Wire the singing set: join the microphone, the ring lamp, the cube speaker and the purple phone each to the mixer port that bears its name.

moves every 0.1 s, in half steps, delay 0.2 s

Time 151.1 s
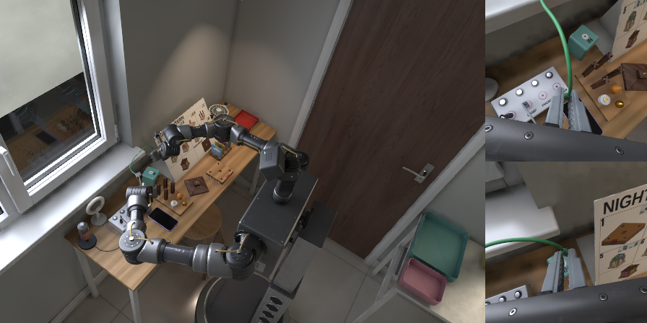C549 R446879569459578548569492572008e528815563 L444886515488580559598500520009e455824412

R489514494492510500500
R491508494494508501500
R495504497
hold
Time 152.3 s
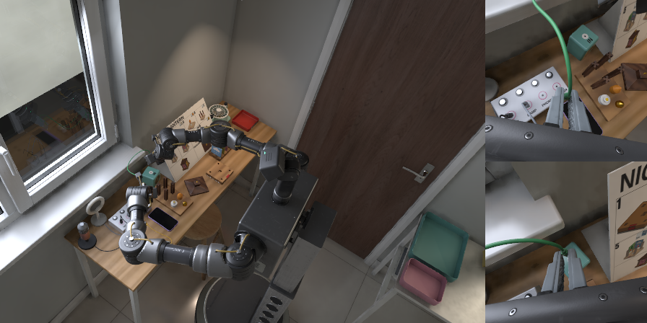C549 R443888567462581545575498566008e525819558 L444886515488580559598500520009e455824412

R500546500
R500546500
R500548500
R500546500500498502500
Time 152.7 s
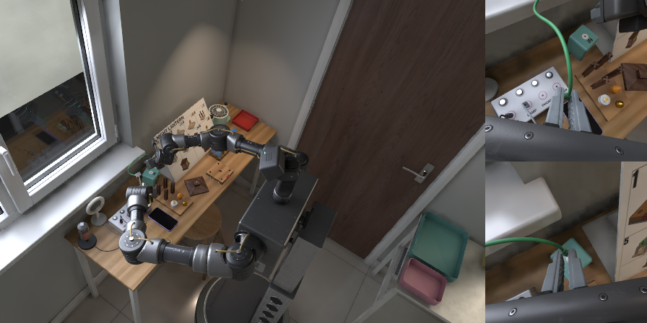C549 R443897567462581545575498566008e526825557 L444886515488580559598500520009e455824412

R502542500
R502536500
R502530500
R500520498
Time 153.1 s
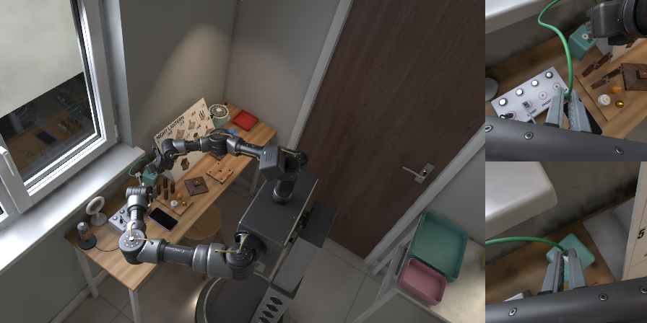C549 R443906568462581545574498567008e526830556 L444886515488580559598500520009e455824412

R500510498
R500504498
hold
R500500500
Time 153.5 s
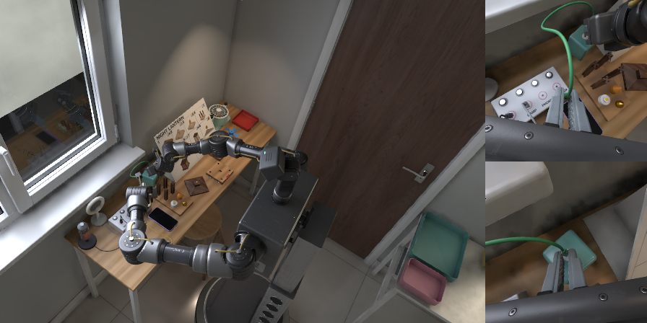C549 R443909567461581545574498567008e527832555 L444886515488580559598500520009e455824412

hold
hold
R502500502
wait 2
R500502500
hold
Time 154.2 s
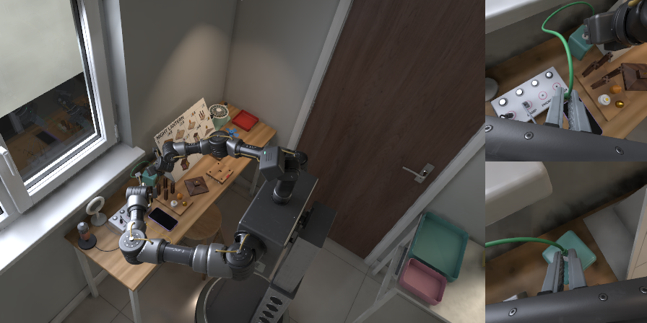C549 R443909568461581545574498567008e527832555 L444886515488580559598500520009e455824412

R500502498
R500502498
hold
R500502500
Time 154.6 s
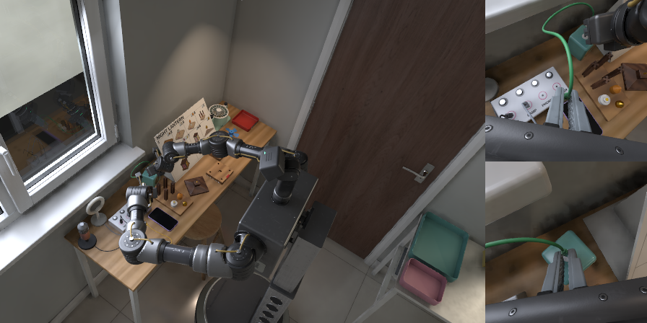C549 R443909568461581545574498567008e527832555 L444886515488580559598500520009e455824412

R500502500
hold
R502502500
R502502500
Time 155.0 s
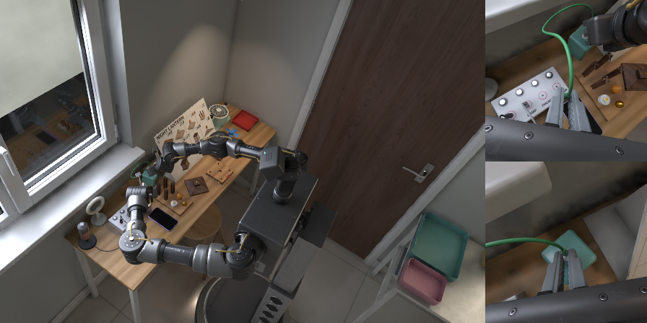C549 R443910568461581545574498567008e527832555 L444886515488580559598500520009e455824412

R500502500
R500502500e495494493
hold
R500502500
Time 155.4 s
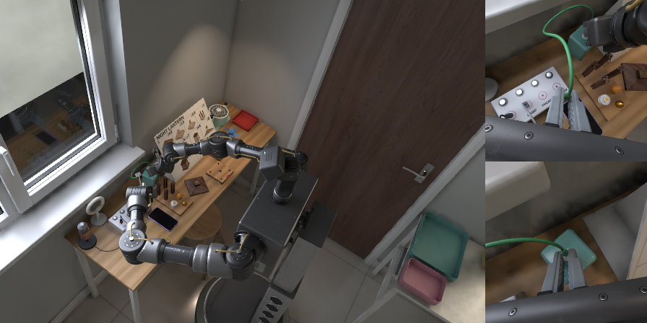C549 R443910568461581545574498567008e527832554 L444886515488580559598500520009e455823412

hold
hold
R500502500
hold
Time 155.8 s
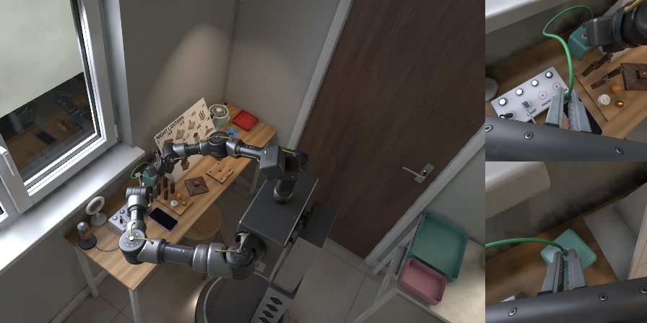C549 R443911568461581545574498567008e526832554 L444886515488580559598500520009e455823412

R500504500
hold
R500504500
R500506500
hold
R500500500
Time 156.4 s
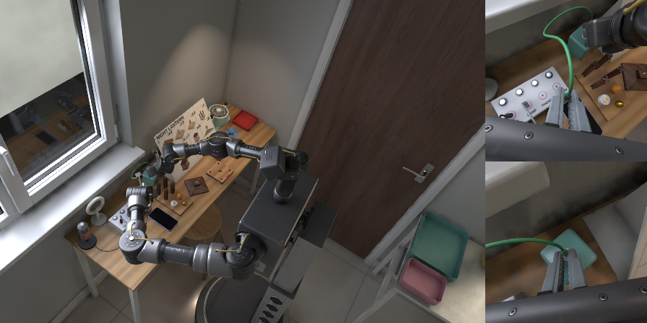C549 R443911568461581545574498567008e526832554 L444886515488580559598500520009e455823412

R500498500
hold
hold
hold
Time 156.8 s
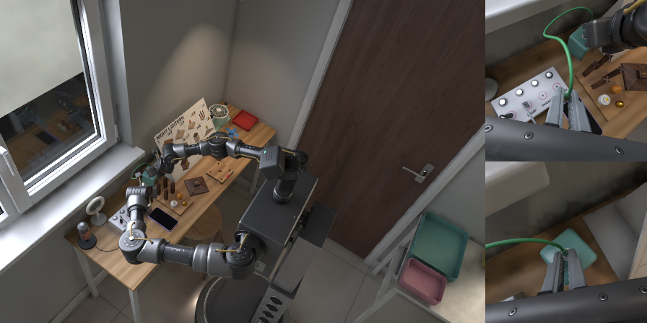C549 R443911568462581544574498567008e526832554 L444887515488580559598500520009e455823412

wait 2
R500500500
hold
R500502500
R500504500
R500506500
hold
R500508500
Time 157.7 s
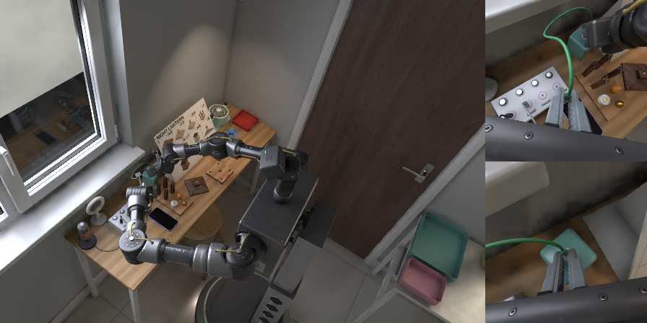C549 R443911568461581545574498567008e526832553 L444886515488580559598500520009e455823412

hold
R500508500
R500508500
R500510500
